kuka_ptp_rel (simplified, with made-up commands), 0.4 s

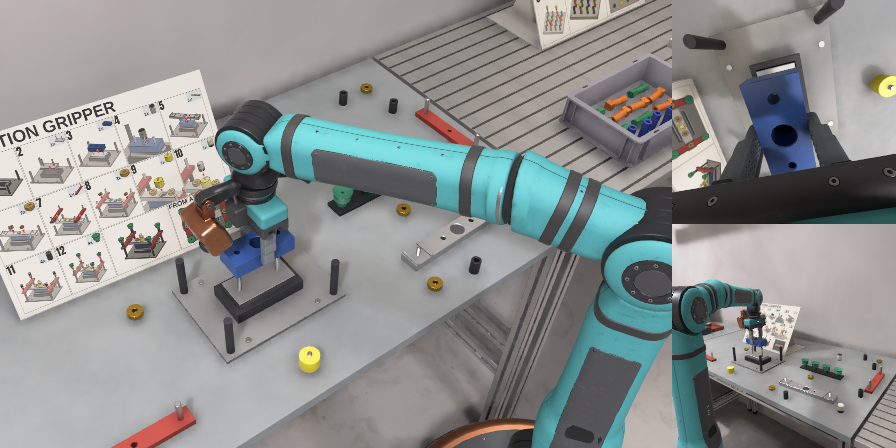R joints -29 -5 103 0 82 -61, 543 265 126, 0 0 -100, -100 -1 0, 50. Base. Camera -172 697 1031, 54 -45 -72, -60 -80 4

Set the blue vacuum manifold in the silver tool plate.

PTP_REL {A1 -0.06, A2 0.25, A3 2.50, A4 0.03, A5 -2.80, A6 -0.11}
GRIP(41.7)
